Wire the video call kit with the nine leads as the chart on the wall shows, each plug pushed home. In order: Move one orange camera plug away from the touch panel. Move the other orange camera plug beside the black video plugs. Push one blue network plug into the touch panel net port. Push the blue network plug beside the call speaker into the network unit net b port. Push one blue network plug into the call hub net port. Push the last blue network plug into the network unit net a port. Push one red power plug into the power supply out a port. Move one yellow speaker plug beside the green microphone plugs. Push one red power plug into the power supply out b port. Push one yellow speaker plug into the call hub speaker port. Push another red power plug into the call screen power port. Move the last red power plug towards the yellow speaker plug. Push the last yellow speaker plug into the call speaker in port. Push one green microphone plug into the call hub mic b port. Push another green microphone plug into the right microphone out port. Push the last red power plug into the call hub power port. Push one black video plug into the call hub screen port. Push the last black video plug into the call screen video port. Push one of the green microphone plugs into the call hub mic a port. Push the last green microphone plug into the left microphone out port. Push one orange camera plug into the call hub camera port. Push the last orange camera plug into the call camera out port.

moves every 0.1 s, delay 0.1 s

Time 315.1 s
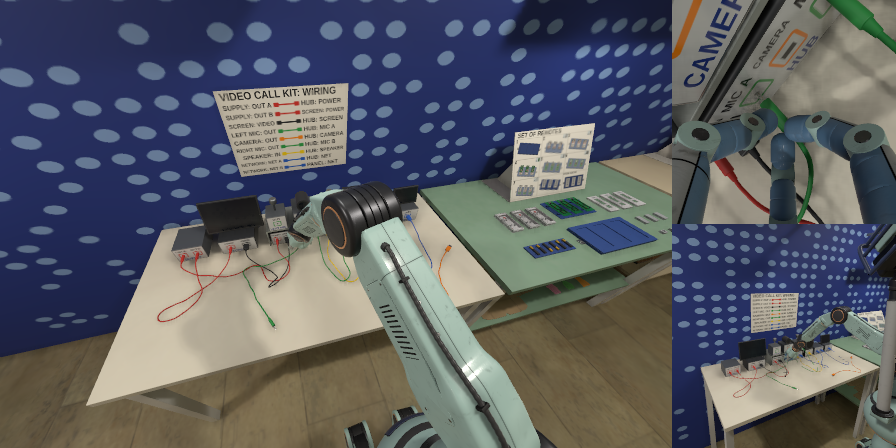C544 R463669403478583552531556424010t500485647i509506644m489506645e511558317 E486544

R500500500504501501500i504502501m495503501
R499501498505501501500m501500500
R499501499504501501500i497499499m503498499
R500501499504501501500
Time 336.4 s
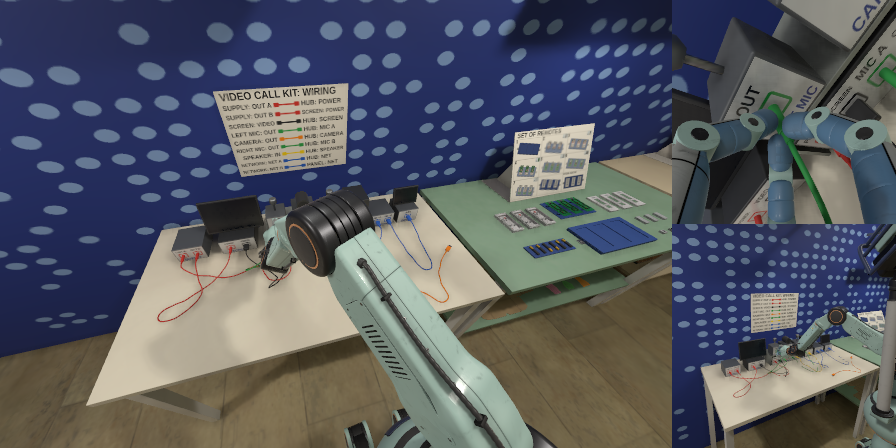C544 R445650401477541588510591460005t500486647i509503642m491502642e499557308 E486544

hold
R501501499
hold
hold
Rt500495500i508508505m492508505
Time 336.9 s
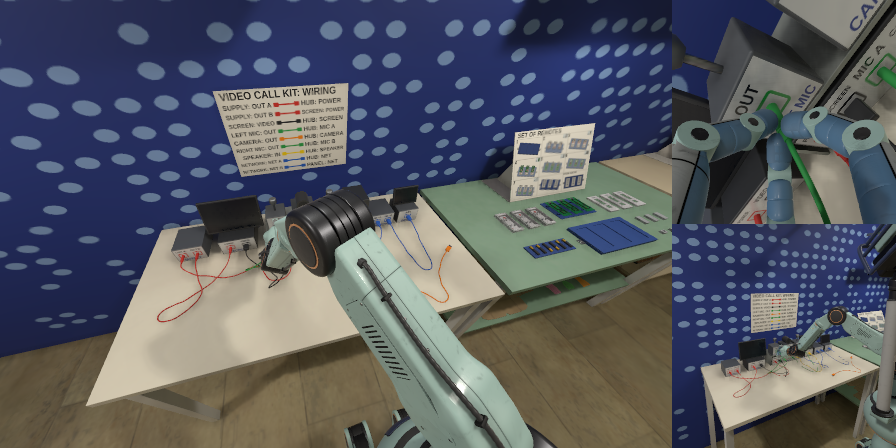C544 R446650401477541588510591461005t500486647i509502642m491501642e499556307 E486544

Ri509510505m491510506
R501499497i510511505m490511506
R501496495t500499500i505504502m496505502
R504489488499500500500i500499500m500500499
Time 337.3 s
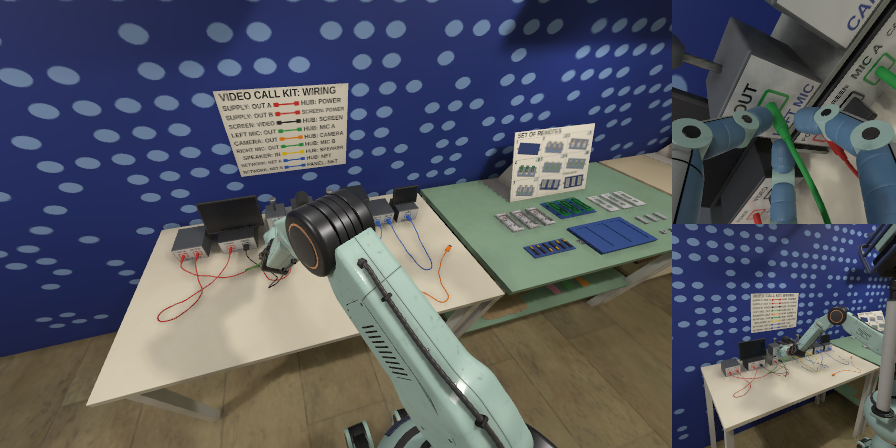C544 R446650400477541588510591460021t500482647i516510647m484510647e499556307 E486544

R510484480498502501500m502498499
R519487474494512507500i498498499
R527496473490521512500
R529501475490526515500
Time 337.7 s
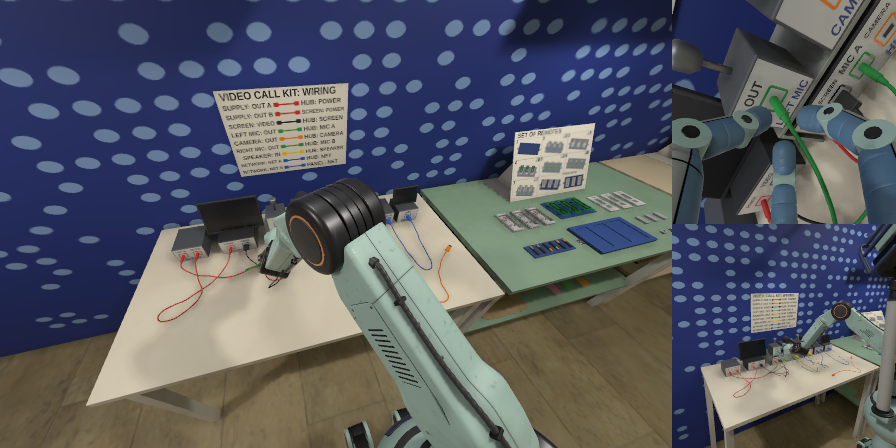C544 R451645392482544588503590456021t500482647i516509647m484510647e501548303 E486544

R527503479491529516500
R525504483492529516500
R524506484492530516500
R522506486493530516500
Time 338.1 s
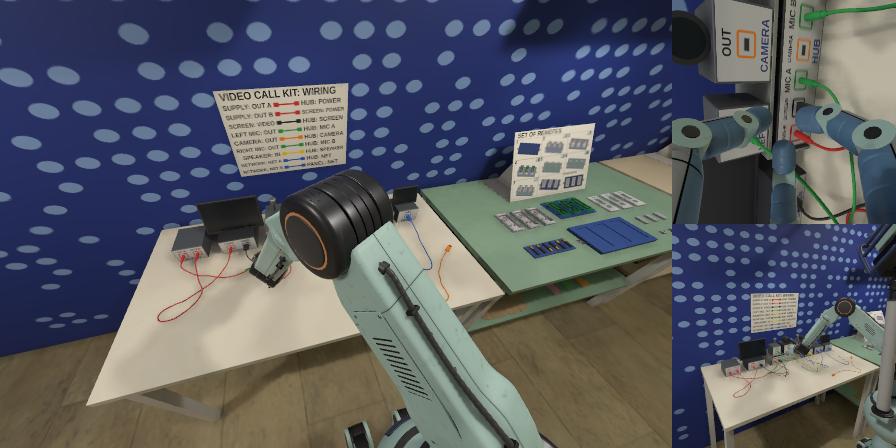C544 R463646383505554584463579451020t500482647i516509647m484509647e502542298 E486544

R520505487494530515500
R519504488494531516500
R518504489494530515500
R518504490494530515500
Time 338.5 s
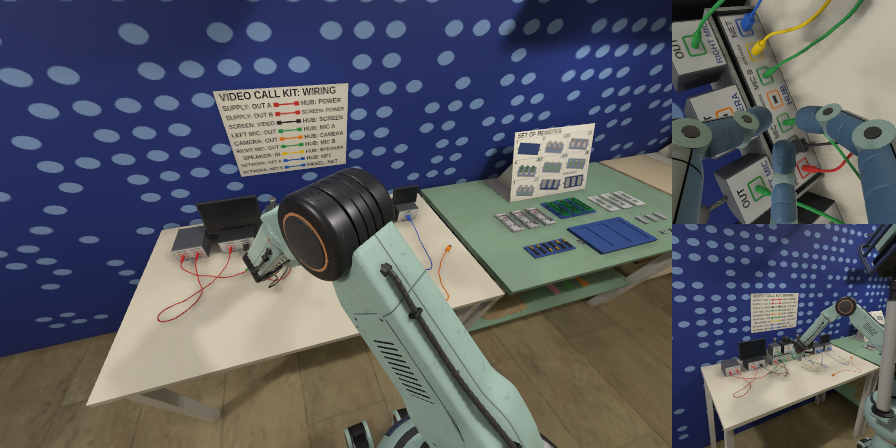C544 R473648377526565572428562470020t500482647i516509647m484509647e502541297 E486544

R518505490495531515500
R516504491495531515500
R517504491494531514500
R517503491494530513500
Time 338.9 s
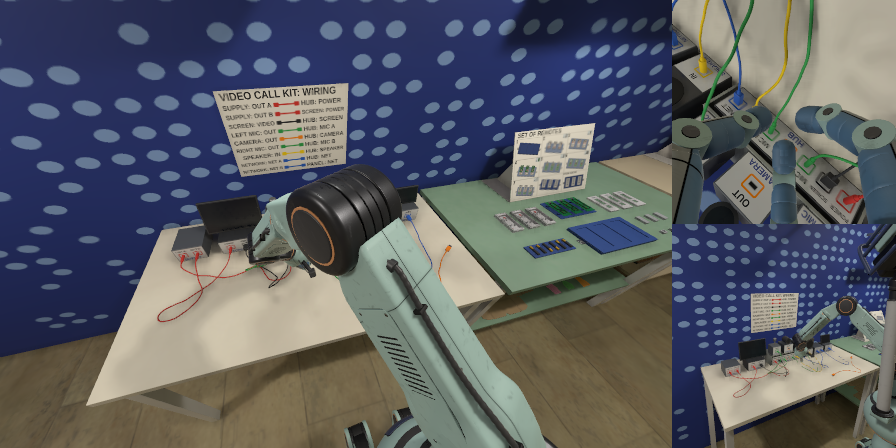C544 R481650372538577551409541504020t500482647i516509647m484509647e504541298 E486544

R517503491495530513500
R516503491494531513500
R516502492494531513500
R517502492493531512500
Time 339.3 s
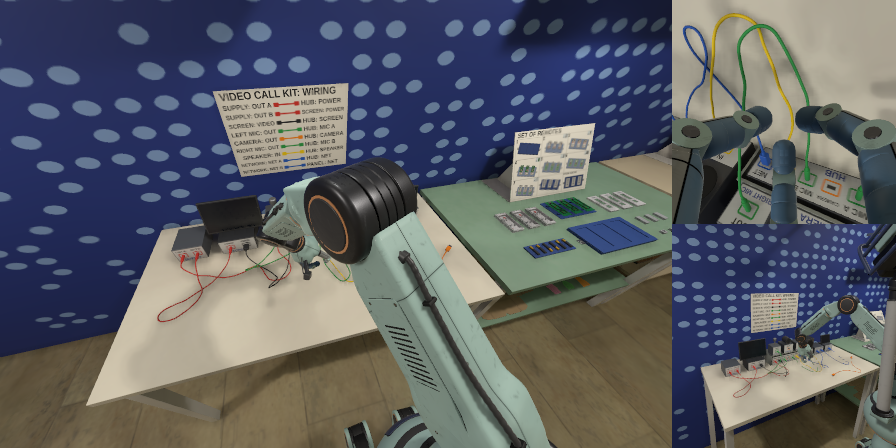C544 R488652367539588526414525543020t500482647i516509647m484509647e509540302 E486544

R517502493493530511500
R517503493492531511500
R518503492492531511500
R518502491492531510500
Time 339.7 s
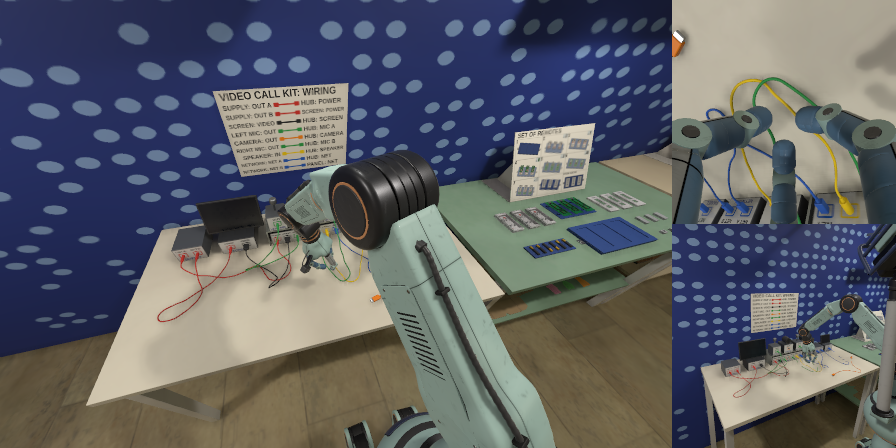C544 R496653363529596500439518577020t500482647i516509647m484509647e516540306 E486544

R519502491491531510500
R519502491491530510500
R519501491490531509500
R518501491489531509500
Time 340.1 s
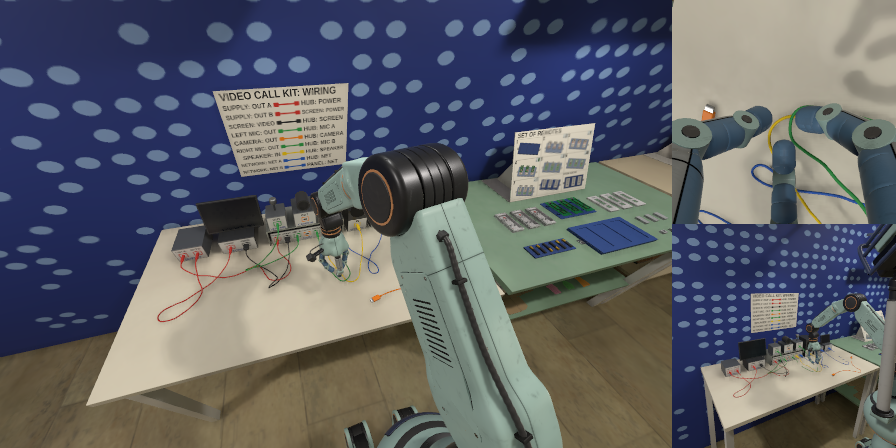C544 R503654358509597479477523595020t500482647i516509647m484509647e525539309 E486544

R518502491489530509500
R519503490489530508500
R520503490488530508500
R520506489487530508500
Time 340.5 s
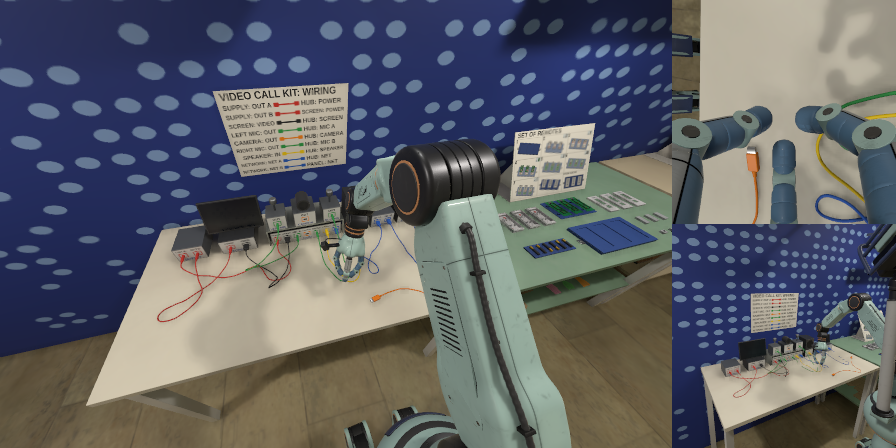C544 R510655353483592465518538591020t500482647i516509647m484509647e536539313 E486544

R520509489486530507500
R519511490486529507500
R519514490486529507500
R518517489485528507500
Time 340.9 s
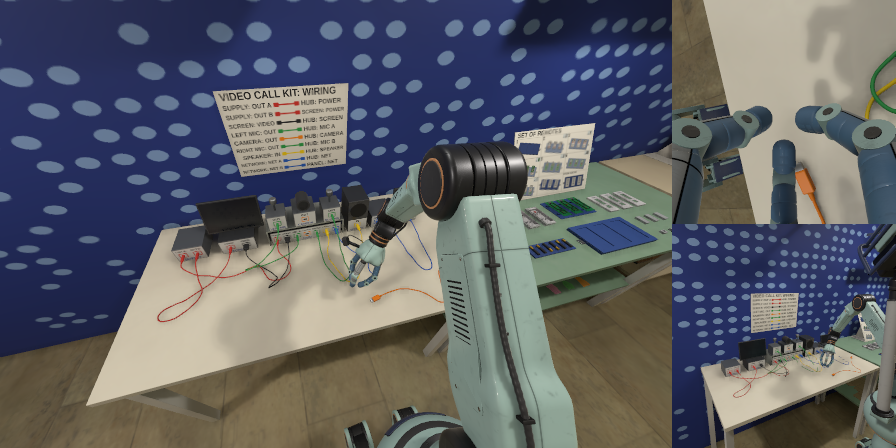C544 R518658349456581461549558565020t500482647i516509647m484509647e547541317 E486544

R517517489486526506500
R511511494492515503500
R504503498497505501500
hold
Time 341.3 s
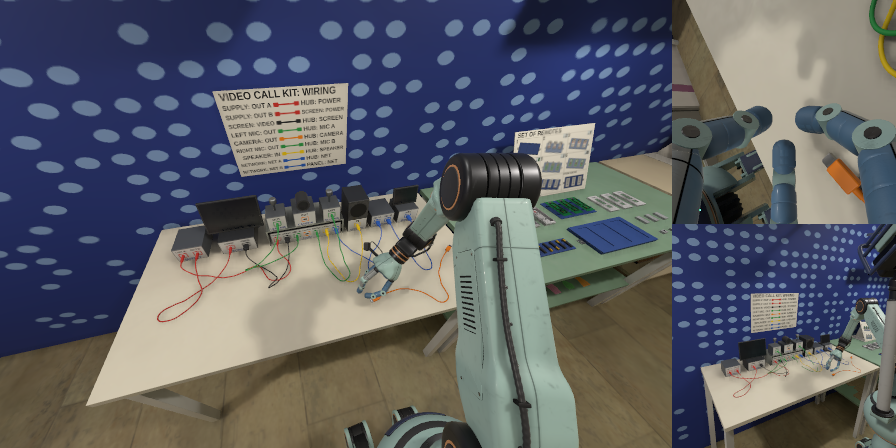C544 R524664345437570467561572533020t500482647i516509647m484509647e556546320 E486544

hold
B500499500
B500496500
B500490500
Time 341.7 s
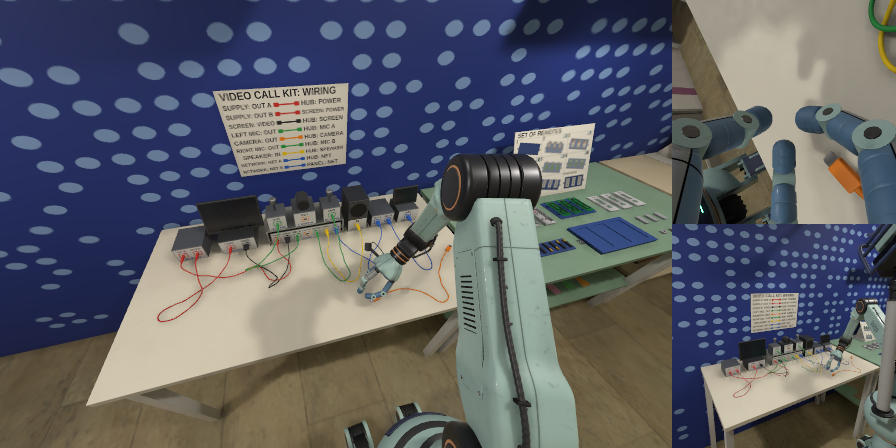C544 R525664345436569467562572532020t500482647i516509647m484509647e557546321 E486544

B500483500
B501476500
B501471500
B500468500
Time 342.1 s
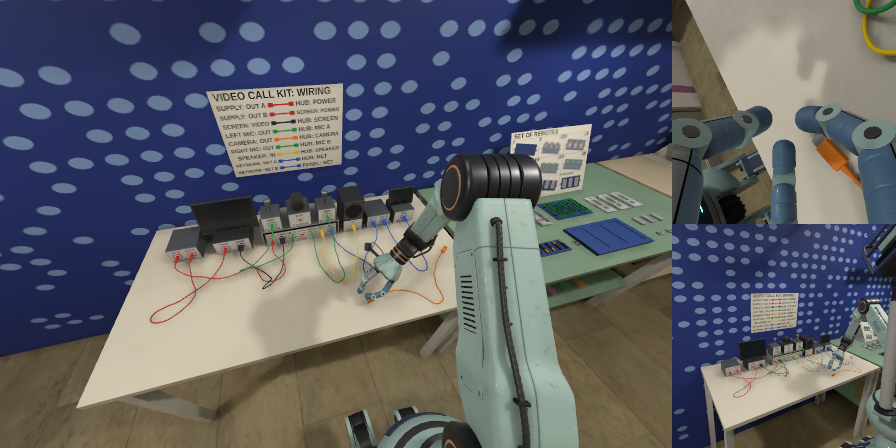C544 R525664345436570467562572532020t500482647i516509647m484509647e557546321 E486544

B500468500
B501468500
R499501500 B501470500
B500474500
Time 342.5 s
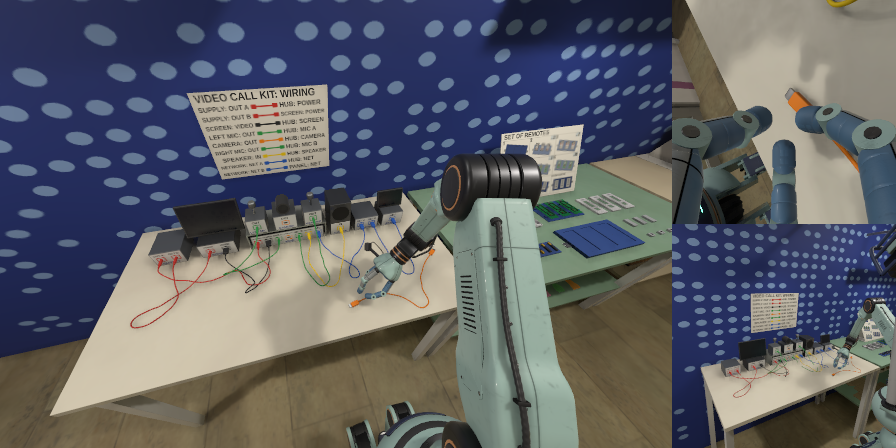C544 R524664345436569467562572532020t500482647i516509647m484509647e557547321 E486544

B500480500
R499499499 B500486500
B500493500
hold
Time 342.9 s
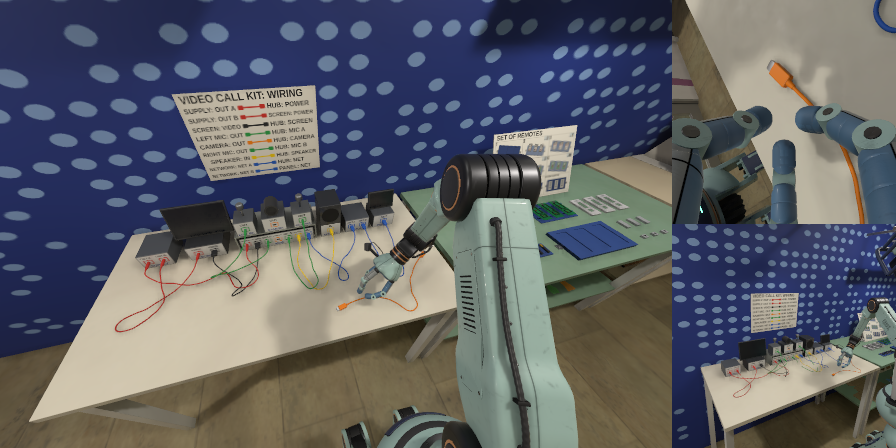C544 R524664345436569467562572532020t500482647i516509647m484509647e556547321 E486544

hold
hold
hold
R498501499
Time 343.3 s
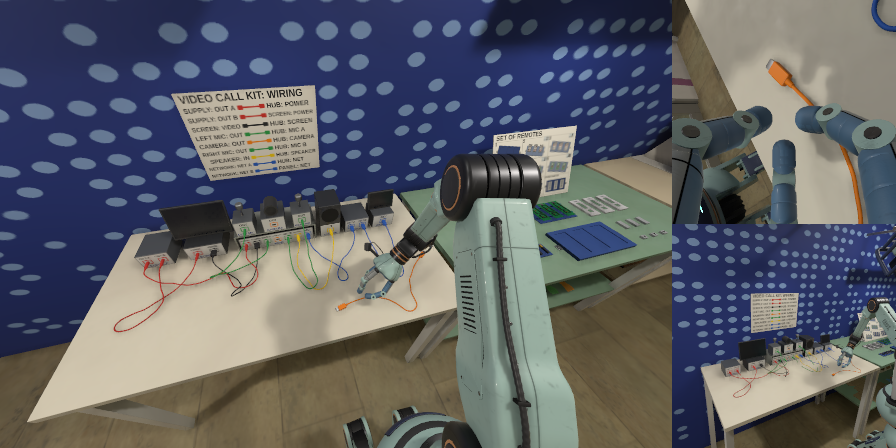C544 R524664345436570467562572532020t500482647i516509647m484509647e557546321 E486544

R487505495
R475509491
R472512490
R476514491
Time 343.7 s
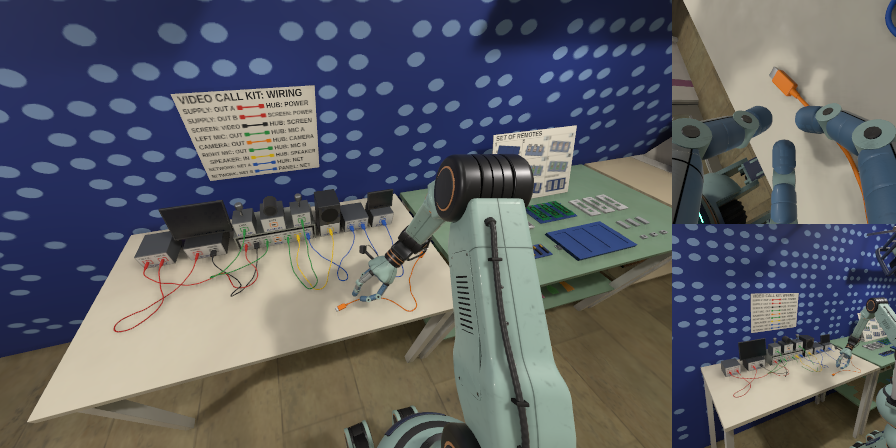C544 R519666343436569466562572532020t500482647i516509647m484509647e554547321 E486544

R484517495
R492519498
R497517499
R499512500
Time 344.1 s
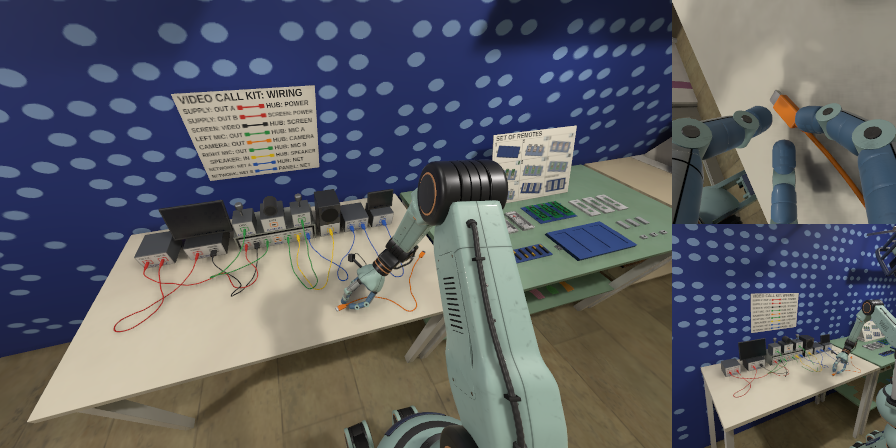C544 R511673340436569466562572532020t500482647i516509647m484509647e549551324 E486544

R500506500
hold
Ri501504501m500504501
Rm500505501
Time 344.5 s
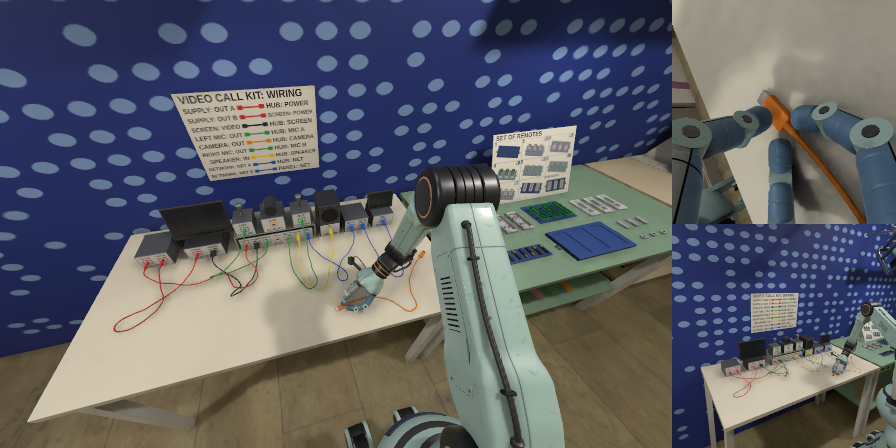C544 R511676340436569467562572532018t500482647i515506646m485505646e549554325 E486544

Rt500509500i491498499m509498500
Ri484494491m516494491
Rt500507500i486494492m514495492
Ri491496493m510496493
Rm508499496
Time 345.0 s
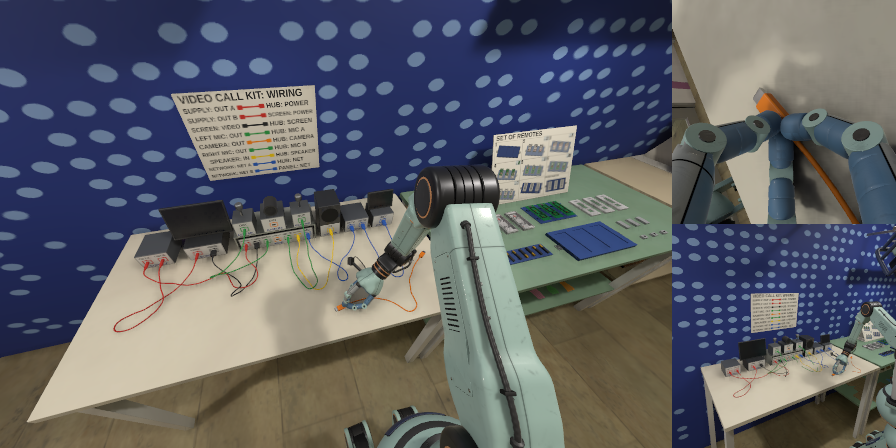C544 R511677340436570467562572532001t500489647i507502642m493502643e549554325 E486544

Rt500502499
hold
Rt500503498
hold
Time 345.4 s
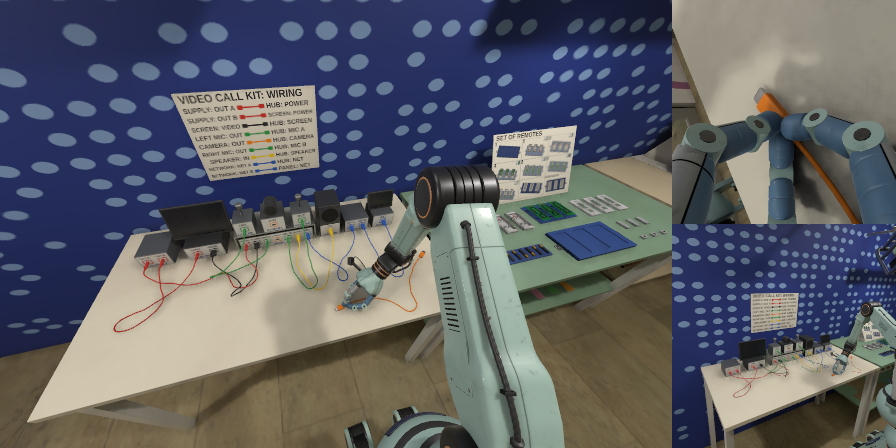C544 R511677340436569467562572532001t500490647i507502642m493502643e549554325 E486544

Rt500503498i491498495
hold
Rt500500501
hold
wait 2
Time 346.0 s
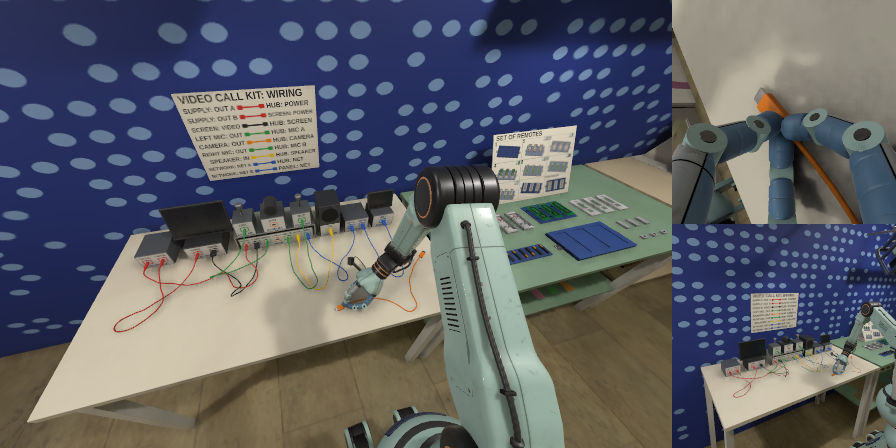C544 R511677340436569467562572532001t500490647i507502642m493502643e549554325 E486544

R499500500t500501499
Rt500501498
hold
hold
Rt500500501
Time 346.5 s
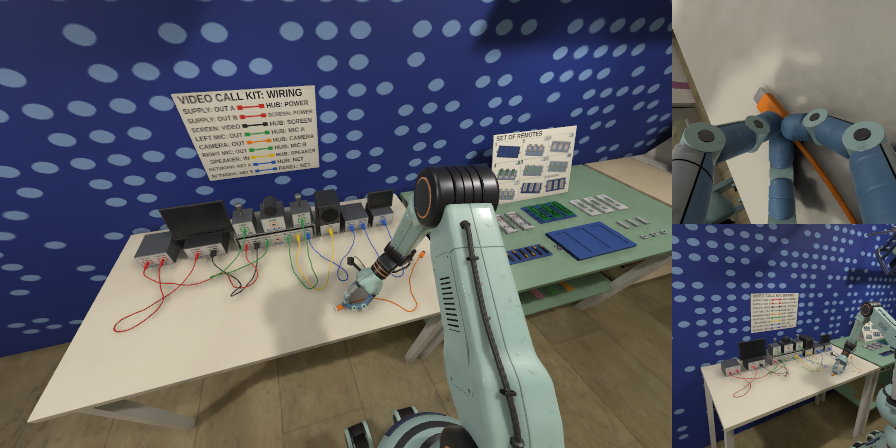C544 R511677340436570467562572532001t500490646i507502642m493502643e549554325 E486544

hold
R500497500
R500492500t500501500
R499483500t500502499
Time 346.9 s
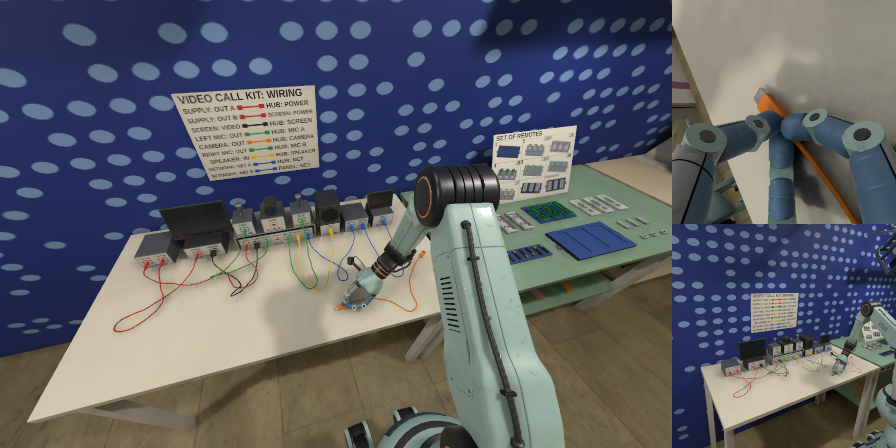C544 R511676340436569467562572532001t500489647i507502642m493502643e549553325 E486544

R499474500
R500478500
R500489500
hold
